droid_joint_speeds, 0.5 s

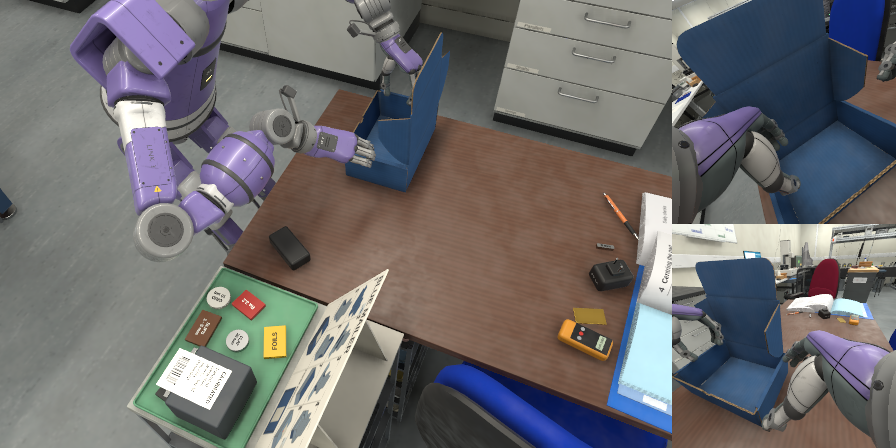R joints 70 49 -73 139 20 -59 94, 378 11 886, -5 58 -81, 99 13 3, 85, tips 15 -3 124, 21 97 126, 4 97 125, -13 97 122. L joints 23 77 -17 134 44 -49 53, 408 240 866, 1 -20 -98, -99 13 -3, 50, tips 15 -14 125, 21 -79 125, 4 -80 125, -13 -80 122. Torso joints 410. Base. Camera 768 -765 1771, -29 52 -80, 90 44 -4

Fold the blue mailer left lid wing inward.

[0.20, -0.47, -0.18, 0.01, 0.03, -0.79, -0.13, 0.11, 0.000, 0.000, 0.000, 0.000, 0.000, 0.000, 0.000, 0.000, 0.000, 0.000, 0.000, 0.000, -0.43, 1.05, -0.37, -0.56, 0.19, 1.94, 0.57, 0.52, 0.001, -0.005, 0.001, 0.000, 0.004, 0.001, 0.000, 0.003, 0.001, 0.000, 0.000, 0.000, -0.001, 0.000, 0.000, 0.000]
